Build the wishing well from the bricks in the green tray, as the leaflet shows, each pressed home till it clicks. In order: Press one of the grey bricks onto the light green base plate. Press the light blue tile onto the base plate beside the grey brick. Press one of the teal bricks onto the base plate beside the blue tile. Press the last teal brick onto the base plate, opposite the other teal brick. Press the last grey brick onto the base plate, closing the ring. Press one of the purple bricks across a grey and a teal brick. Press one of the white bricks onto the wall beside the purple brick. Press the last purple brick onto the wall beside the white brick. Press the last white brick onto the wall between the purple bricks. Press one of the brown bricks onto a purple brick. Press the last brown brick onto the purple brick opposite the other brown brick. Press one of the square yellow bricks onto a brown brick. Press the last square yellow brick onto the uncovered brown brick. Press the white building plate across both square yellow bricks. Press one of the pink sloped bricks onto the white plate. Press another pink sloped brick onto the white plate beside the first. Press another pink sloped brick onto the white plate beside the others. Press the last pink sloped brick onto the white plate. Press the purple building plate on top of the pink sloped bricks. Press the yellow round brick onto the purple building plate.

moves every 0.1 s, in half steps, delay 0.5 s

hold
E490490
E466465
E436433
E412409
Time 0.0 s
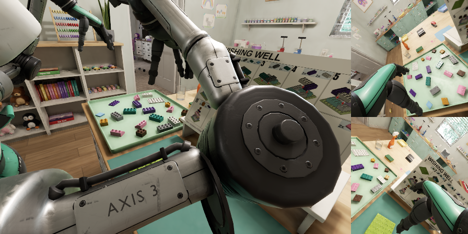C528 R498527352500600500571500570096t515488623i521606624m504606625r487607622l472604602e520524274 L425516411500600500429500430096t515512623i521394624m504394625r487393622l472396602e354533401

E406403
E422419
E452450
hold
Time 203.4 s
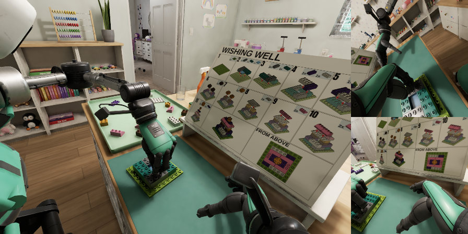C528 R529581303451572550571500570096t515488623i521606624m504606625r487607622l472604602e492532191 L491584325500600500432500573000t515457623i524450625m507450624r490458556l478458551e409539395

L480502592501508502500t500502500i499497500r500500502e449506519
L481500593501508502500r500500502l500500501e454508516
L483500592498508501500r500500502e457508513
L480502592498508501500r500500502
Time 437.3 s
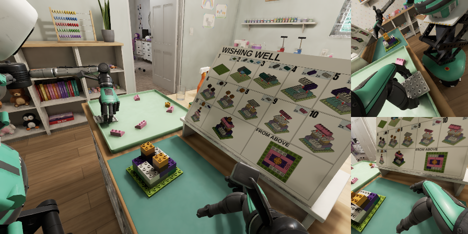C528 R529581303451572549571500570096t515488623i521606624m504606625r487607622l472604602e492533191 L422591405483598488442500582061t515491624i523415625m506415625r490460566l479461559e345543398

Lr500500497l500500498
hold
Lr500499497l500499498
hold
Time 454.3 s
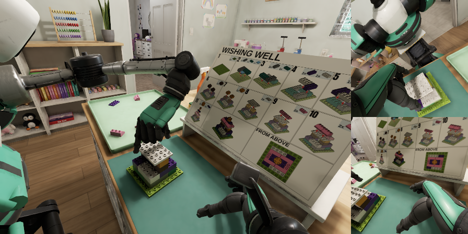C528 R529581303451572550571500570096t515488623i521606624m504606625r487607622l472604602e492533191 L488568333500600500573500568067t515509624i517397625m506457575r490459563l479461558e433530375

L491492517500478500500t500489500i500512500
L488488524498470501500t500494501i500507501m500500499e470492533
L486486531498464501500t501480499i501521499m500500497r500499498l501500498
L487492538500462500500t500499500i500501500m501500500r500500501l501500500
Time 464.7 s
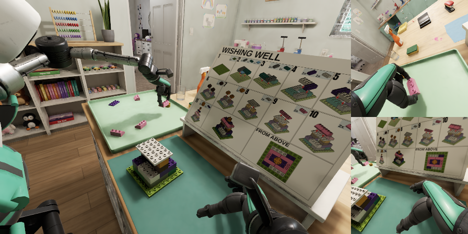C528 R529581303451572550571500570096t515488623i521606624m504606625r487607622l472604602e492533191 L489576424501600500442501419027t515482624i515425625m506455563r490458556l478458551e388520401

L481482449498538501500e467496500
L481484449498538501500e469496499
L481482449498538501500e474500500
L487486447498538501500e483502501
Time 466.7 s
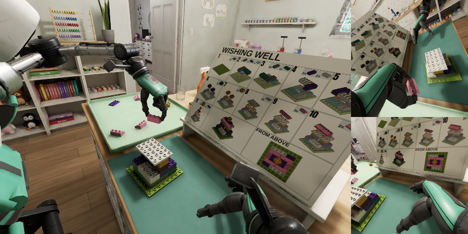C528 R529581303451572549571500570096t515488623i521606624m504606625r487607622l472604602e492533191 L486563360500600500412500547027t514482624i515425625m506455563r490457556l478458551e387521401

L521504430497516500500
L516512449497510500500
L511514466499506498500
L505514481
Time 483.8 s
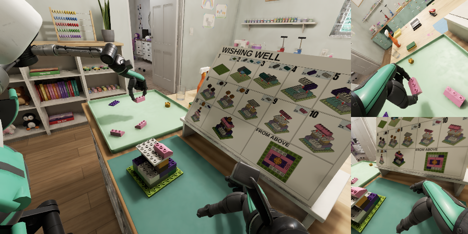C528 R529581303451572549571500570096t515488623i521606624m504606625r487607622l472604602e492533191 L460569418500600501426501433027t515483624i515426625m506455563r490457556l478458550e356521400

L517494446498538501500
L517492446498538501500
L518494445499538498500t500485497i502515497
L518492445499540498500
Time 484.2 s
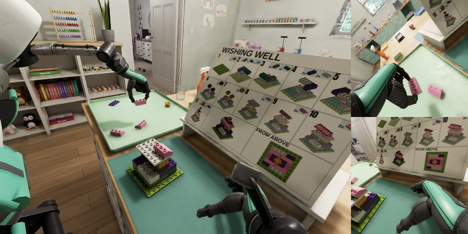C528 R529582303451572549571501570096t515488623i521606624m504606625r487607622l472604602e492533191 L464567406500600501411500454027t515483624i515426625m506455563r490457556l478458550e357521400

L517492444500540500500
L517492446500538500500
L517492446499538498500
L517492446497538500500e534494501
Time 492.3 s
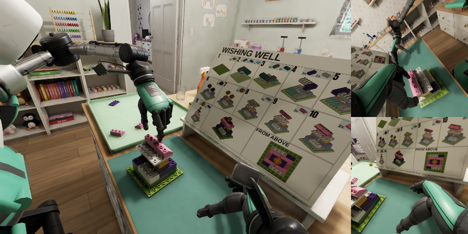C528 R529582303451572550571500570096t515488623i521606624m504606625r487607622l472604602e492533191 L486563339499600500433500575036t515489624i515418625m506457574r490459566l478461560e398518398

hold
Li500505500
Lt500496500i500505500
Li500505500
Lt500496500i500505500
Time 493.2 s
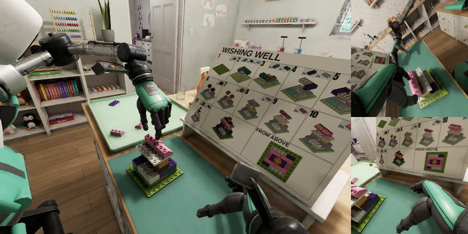C528 R529582303451572549571500570096t515488623i521606624m504606625r487607622l472604602e492533191 L486563339500600500433500575026t515482624i515426625m506457574r490459566l478461560e398518398

Lt500496500i500504500
Lt500496500i500505500
Lt500496500i500505500
Lt500496500i500505500
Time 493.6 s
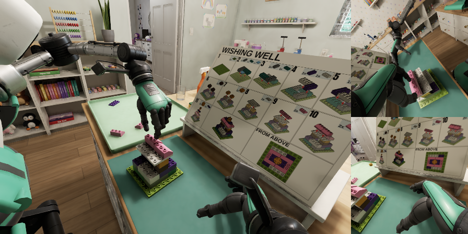C528 R529582303451572549571500570096t515488623i521606624m504606625r487607622l472604602e492533191 L486563339500600500434500575019t515478624i515431625m506457574r490459566l478461560e398518398

Lt499496500i500505500
Lt499496500i500505500
Lt499496500i500505500
Lt500496500i500505500
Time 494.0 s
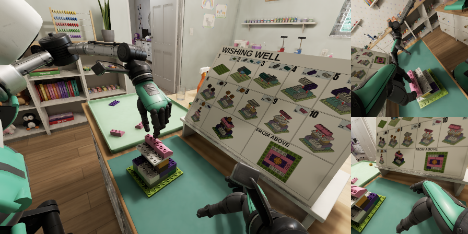C528 R529582303451572549571500570096t515488623i521606624m504606625r487607622l472604602e492533191 L486563339500600500434500575012t516474624i516436625m506457574r490459566l478461560e398518398

Lt500495500i501505500
Lt500495500i501506500
Lt500495500
L500502500t500495500
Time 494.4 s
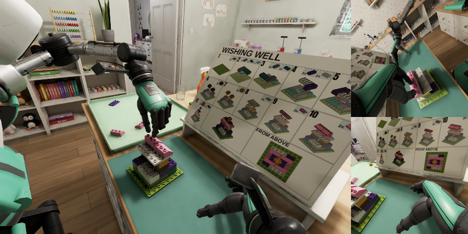C528 R529582303451572549571500570096t515488623i521606624m504606625r487607622l472604602e492533191 L486563339500600500434500575005t515469624i516442626m506457574r490459566l478461560e398518398

L500508500t500495500
L499514498t500495500
L499514498t500496499i500505499
L498512501t501492497i502510497m500500498r500500498l500500498
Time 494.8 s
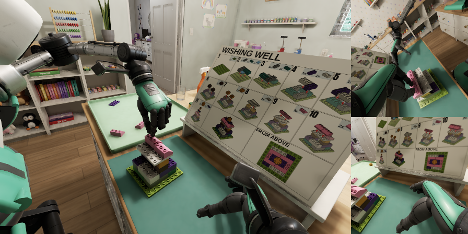C528 R529582303451572549571500570096t515488623i521606624m504606625r487607622l472604602e492533191 L486563339500600500434500575000t515463624i517447626m506457574r490459566l478461560e398518398

L498516501t502487495i503515494m500500497r500500497l501500497
L498518501t502486495i503516494m500500497
L500518503t501486495m500500497r500500497l501499497
L500522503m500500497r500500497
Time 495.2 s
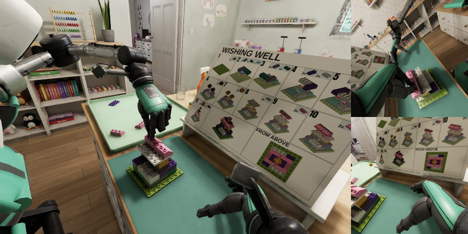C528 R529582303451572550571500570096t515488623i521606624m504606625r487607622l472604602e492533191 L486565339500600500434500575000t515459625i517448626m506457574r490459566l478461560e398519398

L498524501t500496499i495501499m500500497l500500498
L498524501r499499499l500500499
Lm500500501r500500501l500500501
L501526504t502497500i498501500m500500503r500500503l500500502
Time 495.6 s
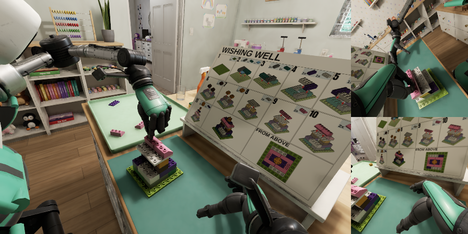C528 R528581303451572550571500570096t515488623i521606624m504606625r487607622l472604602e492533191 L486566339500600499433501575000t516459624i522451625m506457571r490460563l479461557e398519398

Lm500500504l500500503
Lt502498500i499499500m500500503r500500503
Lt504484494i502513494m500500499r500500499l501500500
Li502514494m500500497r500500497l500500498
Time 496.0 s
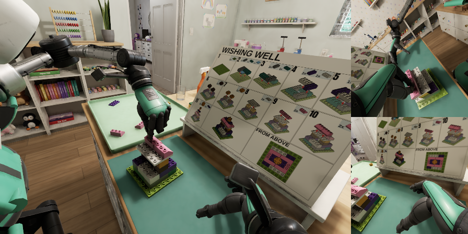C528 R528581302451572550571500570096t515488623i521606624m504606625r487607622l472604602e492533191 L486566338501600499433501575000t513460624i518451625m506456568r490459561l479460555e398520398

Ll501500498
Lm500500497r500500497l500500498
Lm500500497r500500497l501499498
L501504502500500500500m500500497l500499498
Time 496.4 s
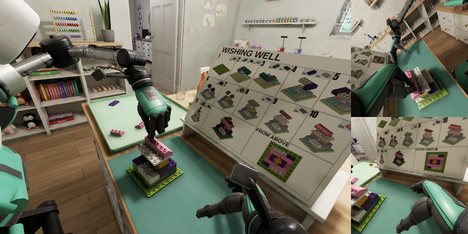C528 R528581302451572550571500570096t515488623i521606624m504606625r487607622l472604602e492533191 L486566339501600500433501575000t512459625i517450625m506457572r490460564l479460558e398520398

L500506503500500503500m500500497r500499497l500499498
L500506503m500500497l500500498
L498498501l500499498
L500492503m500499498r499499498
L501484502l500499499
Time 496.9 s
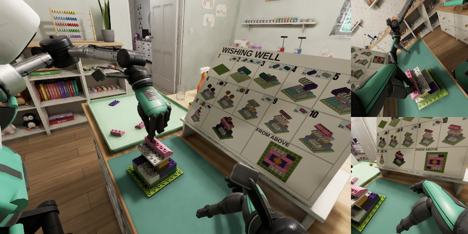C528 R528581302451572550571500570096t515488623i521606624m504606625r487607622l472604602e492533191 L486566339501600499433501575000t512459624i517451625m506456568r490460560l479460555e398520398

L500484500m500499499r499499499
Lr500499499
hold
hold
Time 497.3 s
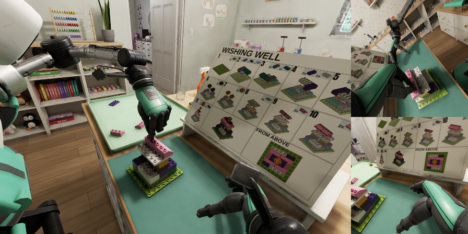C528 R529581303451572550571500570096t515488623i521606624m504606625r487607622l472604602e491534191 L486566339500600499433500575000t512459624i517450625m506456564r491459557l479459552e398520398

hold
hold
L497498505500504500500t504489496i502510496m500500501r500500501
L493498513502508499500t503506500i499493501m500501505r500502503l501501503
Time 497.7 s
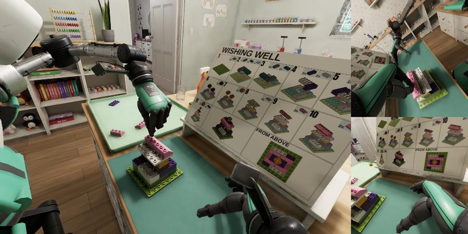C528 R529581303451572550571500570096t515488623i521606624m504606625r487607622l472604602e491533191 L486564339500600499433500575000t512459624i517450625m506455563r490458556l478458551e398519398

L487498528502514499500t503525501i498472501m500501509r500502506l501502507
L481498540500520500500t502530500i497467500m500499508r500502509l500502505e482514509
L478502553500528500500t500525500m500499504
L476506560500534500500t500513499m500500502l500500502
L475514563501536502500m500501503
L476512564501536502500
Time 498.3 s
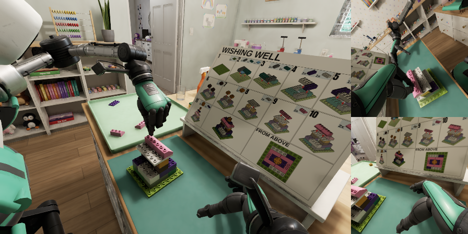C528 R529581303451572550571500570096t515488623i521606624m504606625r487607622l472604602e491533191 L485563341500600500437500577000t514461624i517447625m506456566r490459558l479459553e397521399

L478512563500538500500l500500501e500516503
L480512562500538500500
L478514563501538502500
L477514561501538502500l500501501
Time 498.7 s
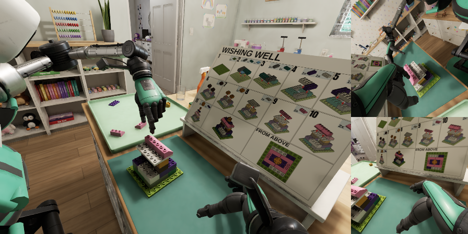C528 R529581303451572550571500570096t515488623i521606624m504606625r487607622l472604602e492533191 L481564351501600500452500588037t515488624i515417625m506455572r490460565l478460557e394525401

L477516561501538502500
L478518563501538502500
L480528562501536502500e516506498
L481538560501536502500
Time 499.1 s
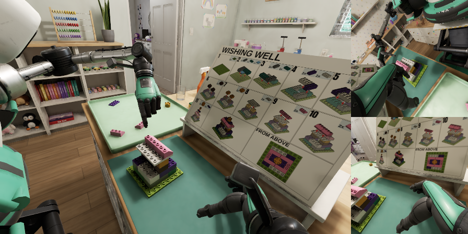C528 R529581303451572550571500570096t515488623i521606624m504606625r487607622l472604602e492533191 L476567366501600500481501598039t515490624i515416625m506456575r490460566l478460559e393530402

L481546560503538500500
L483546559503536500500
L484548551501528502500
L486548541501518502500
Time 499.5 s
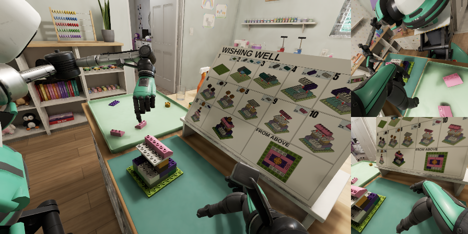C528 R529581303451572550571500570096t515488623i521606624m504606625r487607622l472604602e492533191 L471570378501600499506501600039t515490624i515416625m506456575r490460566l478461560e394533402

L493544526503510500500
L495538514e502508499
L499528506e502502499
L501516502
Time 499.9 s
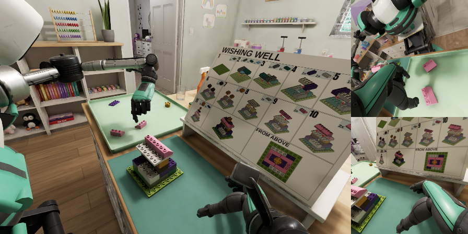C528 R529581303451572550571500570096t515488623i521606624m504606625r487607622l472604602e491533191 L467580392501600499534501594039t515490624i515416625m506456575r490460566l478461560e398537401

L500508500
L500502500500502500500
hold
L499498498500500500500
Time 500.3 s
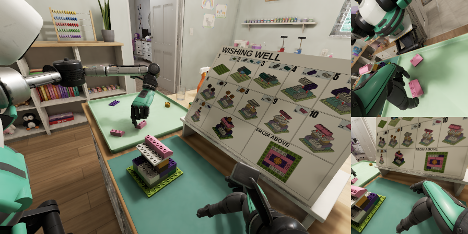C528 R529582303451572549571500570096t515488623i521606624m504606625r487607622l472604602e492533191 L465589397500600500541500591039t515490624i515416625m506456575r490460566l478461560e399539401

hold
Lt500497500i501503500
L500500500500498500500t500495500i501505500
L500498500i500505500
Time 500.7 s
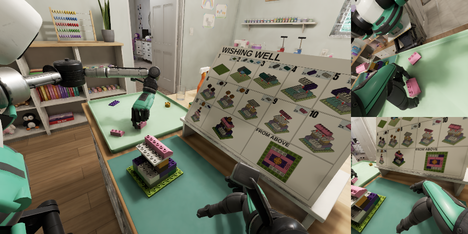C528 R529582303451572549571500570096t515488623i521606624m504606625r487607622l472604602e492533191 L465591398500600500541500591039t515490624i515416625m506456575r490460566l478461560e399539400

Lt500496500i500505500
Lt500496500i500505500
Li500505500
Lt500496500i500505500
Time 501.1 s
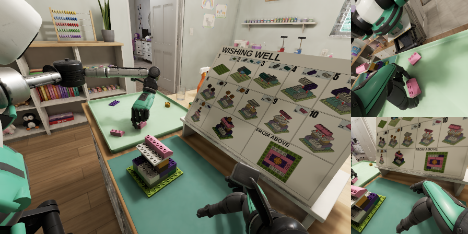C528 R529582303451572549571500570096t515488623i521606624m504606625r487607622l472604602e492533191 L465591397500600500540500591036t515488624i515419625m506456575r490460566l478461560e399539401

Lt500497500i500503500m500500499
Lt501491499i501508499m500500497r500499498l501499498
Lt501486498i502513497r500500497
Li502514497m500500497l501499497
Lt501485498i501515497m500500497r500500497
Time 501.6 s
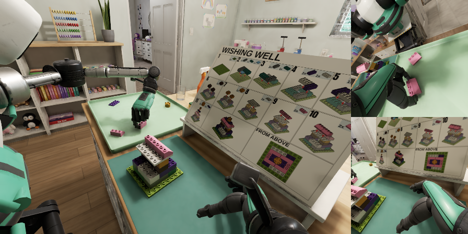C528 R529582303451572549571500570096t515488623i521606624m504606625r487607622l472604602e492533191 L465591397500600500540500592029t515484624i515424626m506456575r490460566l478461560e399539401

Lm500500497r500500497l500500498
Lm500500497l500500498
Lm500500497r500500497l500500498
hold
L500496500m500500497r500499497l500499498
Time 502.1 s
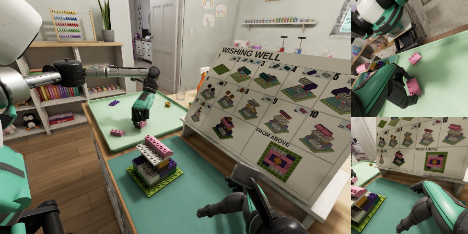C528 R529582303451572549571500570096t515488623i521606624m504606625r487607622l472604602e492533191 L465591397500600500540500592027t515483624i516426625m506456571r490460563l479460557e399539401

L500490500
L500484500m500500497l500499498
L500478500m500499498r499499498l500499498
L500474500
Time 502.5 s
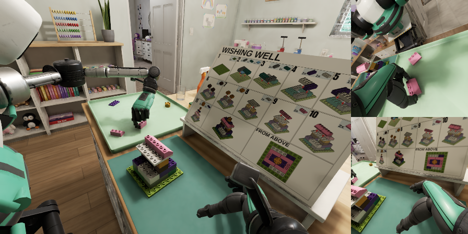C528 R529582303451572549571500570096t515488623i521606624m504606625r487607622l472604602e492533191 L465591397500600500540500592027t515483624i515426625m506456567r490460560l479460555e399539401

L500472500
Lr500498499
L499494498
hold
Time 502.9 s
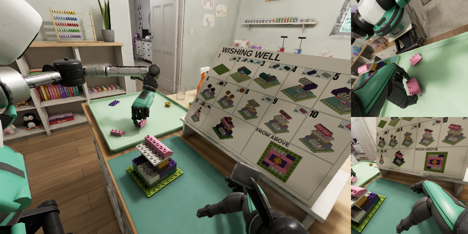C528 R529582303451572549571500570096t515488623i521606624m504606625r487607622l472604602e492533191 L465588397500600500540500592027t515483624i515426625m506456564r490459557l478459552e399538401

hold
L502494496500496500500
L503486488500492500500
L505476474500488500500
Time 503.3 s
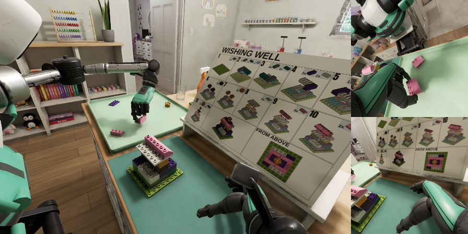C528 R529582303451572549571500570096t515488623i521606624m504606625r487607622l472604602e492533191 L465584397500600500540500592028t515483624i515426625m506455563r490457556l478458551e399537401

L508466461500482500500
L509460450500474500500e481482505
L508460443500466500500e475480507
L506466439500464500500
L506470439497464500500
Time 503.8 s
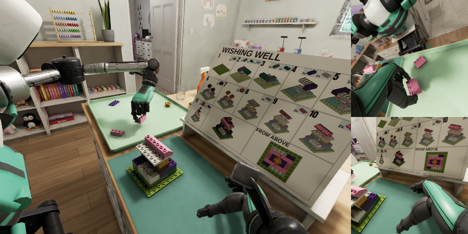C528 R529582303451572549571500570096t515488623i521606624m504606625r487607622l472604602e492533191 L466581395500600500535500594028t515483624i515426625m506455563r490457556l478458551e398537401

L507470441497464500500
L507470444500462500500
L507472441500462500500
L507472441499464498500t500484497m500500499e478480502
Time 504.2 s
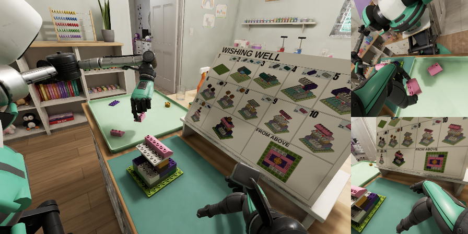C528 R529582303451572549571500570096t515488623i521606624m504606625r487607622l472604602e492534191 L468573383500600501513499599028t515483624i515426625m506455563r490457556l478458551e393533402

L507472441499464498500e480476500
L508472438499464498500e484476500
L513482429499464498500
L521490420499464498500
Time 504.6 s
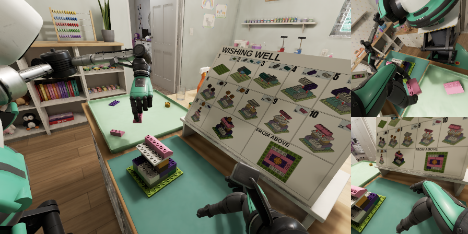C528 R529581303451572550571500570096t515488623i521606624m504606625r487607622l472604602e492533191 L470567370499600501486499599028t515483624i515426625m506455563r490457556l478458551e389531403

L526496413500466500500
L531500413500468500500e532466485
L536502413499472498500e542462480
L540504418499476498500e552464475
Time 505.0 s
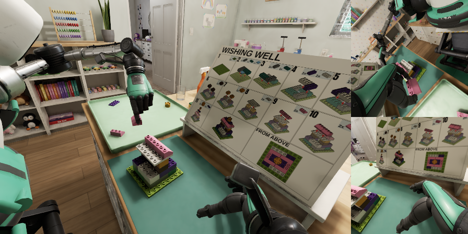C528 R529582303451572549571500570096t515488623i521606624m504606625r487607622l472604602e492534191 L471562359500600501463499593027t514483624i515426625m506455562r490457556l478458551e386527403

L543510431499484498500e557476473
L546510449500492497500
L537512466
L524520482500498500500
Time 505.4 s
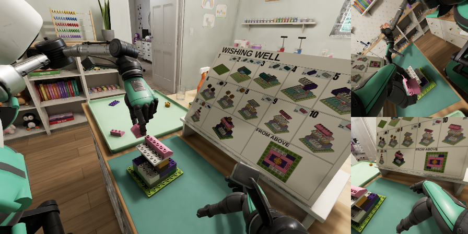C528 R529581303451572549571500570096t515488623i521606624m504606625r487607622l472604602e492533191 L477562340499600500441499581027t514483624i515426625m506455562r490457556l478458551e391521401

L514518492
L508514497
hold
hold
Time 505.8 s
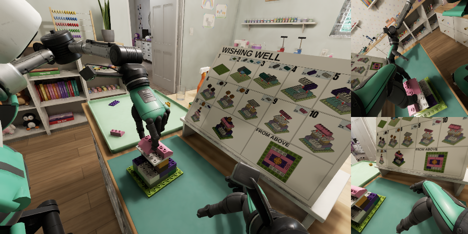C528 R529582303451572549571500570096t515488623i521606624m504606625r487607622l472604602e492533191 L487564326500600500434500575027t514483624i515426625m506455562r490457556l478458551e404515394

hold
L500500503
L502502503497500500500
L502502503496500501500
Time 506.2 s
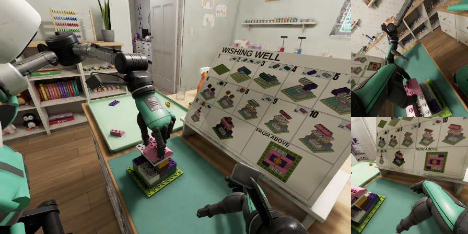C528 R529582303451572549571500570096t515488623i521606624m504606625r487607622l472604602e492533191 L489567325500600500433500574027t514483624i515426625m506455562r490457556l478458551e407517393

L502502503496502501500
L502502503497502500500
L501504502
L500504500
L498504501
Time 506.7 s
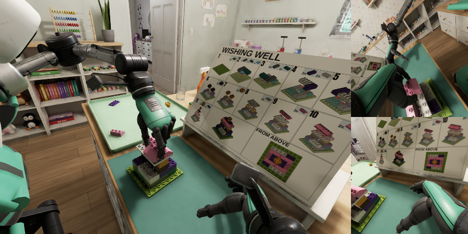C528 R529582303451572550571500570096t515488623i521606624m504606625r487607622l472604602e492533191 L490568325500600499433501574027t514483624i515426625m506455562r490457556l478458551e407518394

L498506501
L500500500
hold
hold
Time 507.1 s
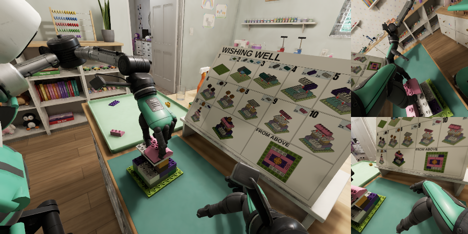C528 R529582303451572549571500570096t515488623i521606624m504606625r487607622l472604602e492533191 L490568326500600497434502575027t514483624i515425625m506455562r490457556l478458551e407519394

hold
hold
hold
Lt501483497i502517497m500500501
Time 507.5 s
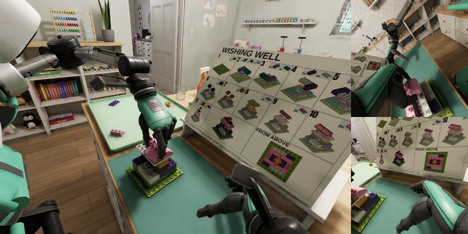C528 R529582303451572549571500570096t515488623i521606624m504606625r487607622l472604602e492533191 L490568326500600497434502575027t515482624i515425625m506455562r490457556l478458551e407519394

Lt503472493i504528492r500500501
L500500500t504462488i506537487
L500502500t504462487i506537486
Lt504461487i507537486
L498504501r500500499
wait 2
L500506500
L500510500
L500516500
L500520500
L500522500
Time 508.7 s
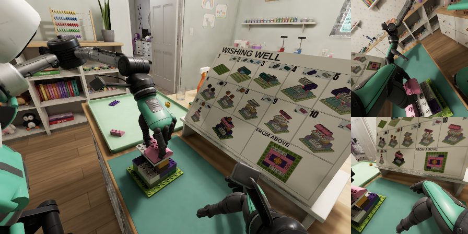C528 R529582303451572550571500570096t515488623i521606624m504606625r487607622l472604602e492533191 L490569326500600497434502575026t515482624i514426625m506455563r490457556l478458551e407519394

L500522500
L500522500
L500524500
hold
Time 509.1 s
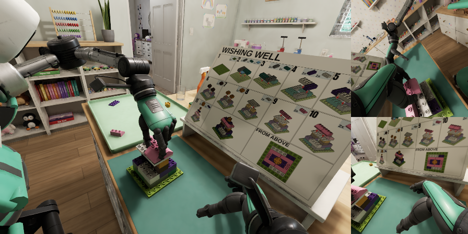C528 R528581303451572550571500570096t515488623i521606624m504606625r487607622l472604602e492533191 L490569326500600497434502575026t515482624i514426625m506455563r490457556l478458551e407520395

L498526501
hold
hold
L501506502
